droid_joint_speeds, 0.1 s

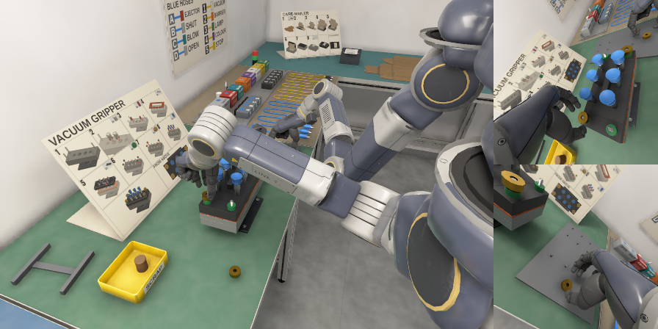R joints 12 28 52 88 12 -92 -68, 430 -461 853, 0 0 -100, 99 11 0, 37, tips 15 21 124, 24 73 125, 6 72 125, -10 41 66, -21 39 59. L joints -71 54 66 89 -27 -81 -41, 500 -73 954, 0 0 -100, -77 64 0, 36, tips 16 -21 124, 24 -72 126, 6 -73 125, -10 -40 66, -21 -39 60. Torso joints 615. Base. Camera 194 401 1411, 32 -75 -57, -92 -40 0

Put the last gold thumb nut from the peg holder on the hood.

[0.00, 0.00, 0.00, 0.01, 0.00, 0.00, 0.00, 0.62, 0.000, 0.000, 0.000, 0.000, 0.000, 0.000, 0.000, 0.000, 0.000, 0.000, 0.000, 0.000, 0.000, 0.000, 0.000, -0.15, -0.10, 0.08, 0.40, -0.13, -0.03, 0.31, 0.62, 0.000, 0.000, 0.000, 0.000, 0.000, 0.000, 0.000, 0.000, 0.000, 0.000, 0.000, 0.000, 0.000, 0.000, 0.000, 0.000, 0.000, 0.000, 0.00]
